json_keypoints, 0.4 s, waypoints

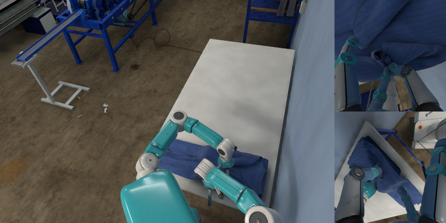R 298 77 317, 28 4 -96, -64 75 -16, 45, tips 0 -29 123, 93 0 111, 0 29 123, -96 0 109. L 443 200 145, 5 -5 -100, 93 -37 6, 0, tips 0 6 125, 75 0 122, 0 -5 127, -76 0 122. Base. Camera -13 -364 1425, 20 65 -74, 91 -40 -11
{"right": {"points": [264.4, 72.9, 432.2, 319.2, 52.9, 322.4, 277.3, 101.7, 311.9], "thumb": [0.0, -29.4, 122.7], "index": [93.1, 0.0, 111.3], "middle": [0.0, 29.2, 123.0], "ring": [-96.1, 0.0, 108.6]}, "left": {"points": [437.2, 205.8, 264.6, 452.1, 196.1, 145.5, 433.6, 203.4, 144.2], "thumb": [0.0, 6.2, 124.9], "index": [75.3, 0.0, 121.7], "middle": [0.0, -5.2, 127.4], "ring": [-75.7, 0.0, 122.0]}, "base": [0.0, 0.0, 0.000]}

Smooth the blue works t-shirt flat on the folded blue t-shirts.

{"right": {"points": [264.5, 73.0, 432.2, 319.3, 53.0, 322.4, 277.3, 101.8, 311.9], "thumb": [0.0, -29.5, 122.7], "index": [96.0, 0.0, 108.5], "middle": [0.0, 29.8, 122.5], "ring": [-95.6, 0.0, 109.0]}, "left": {"points": [418.0, 199.4, 250.5, 432.7, 189.4, 131.4, 414.3, 197.1, 130.1], "thumb": [0.0, -10.4, 114.9], "index": [75.7, 0.0, 121.4], "middle": [0.0, 21.1, 112.4], "ring": [-75.6, 0.0, 122.0]}}
